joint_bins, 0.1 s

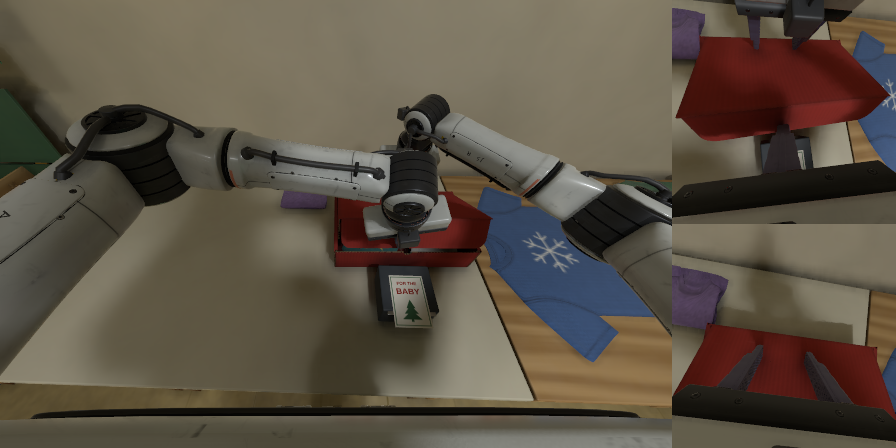R joints 73 26 -70 74 -121 84 45, 634 -164 121, 31 0 -95, -1 -100 0, 76. L joints 90 -2 -96 93 69 -73 101, 439 -146 144, 33 -23 -92, -1 -97 24, 0. Torso joints 348. Base. Head 0 50. Camera 147 0 553, 64 0 -77, 0 -100 0

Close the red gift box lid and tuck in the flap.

128 128 128 128 128 128 128 152 128 128 128 128 128 128 128 0 128 128 128 128 128 128
